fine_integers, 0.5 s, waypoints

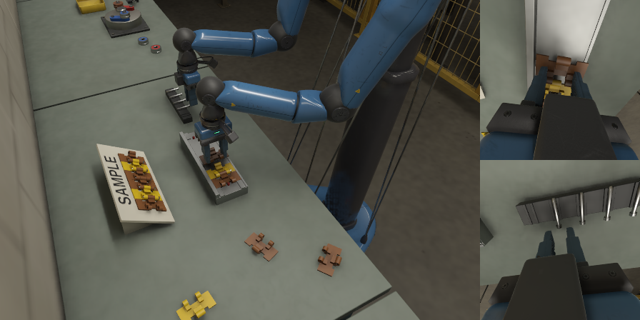R 458 -273 49, 0 0 -100, 11 -99 0, 24. L 470 37 62, 0 0 -100, -99 -10 0, 43. Base. Camera 667 756 797, -25 -65 -71, -94 35 0
45834,-27278,4879,31361,1729,-30,2356,46967,3656,6215,23301,-21038,-59,4257,0,0,0

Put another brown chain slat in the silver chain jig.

45737,-27313,3851,31367,1592,-36,2356,47422,3960,5816,23373,-21070,-86,3245,0,-1,0
